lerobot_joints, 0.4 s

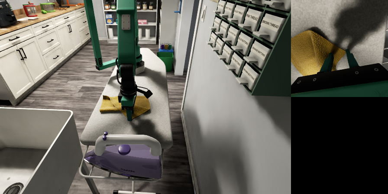R joints 39 41 95 44 98, 392 -314 899, 0 0 -100, 69 -73 0, 40. Camera 840 -619 1389, -61 53 -59, 66 75 0
{"j1.pos": 38.7, "j2.pos": 40.5, "j3.pos": 95.1, "j4.pos": 44.3, "j5.pos": 97.8, "grip.pos": 36}

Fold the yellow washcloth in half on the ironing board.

{"j1.pos": 38.7, "j2.pos": 41.1, "j3.pos": 95.2, "j4.pos": 43.6, "j5.pos": 97.8, "grip.pos": 36}
